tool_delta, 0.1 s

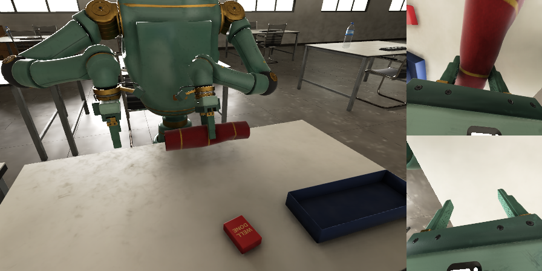R -258 327 589, 0 100 0, 32 0 -95, 90. L 18 355 648, 11 93 -35, -29 37 88, 52. Base. Camera 461, 0 48 87, 100 0 0

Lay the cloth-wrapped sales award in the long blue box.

R501500500500500500500 L499499500500500500496 B504504500
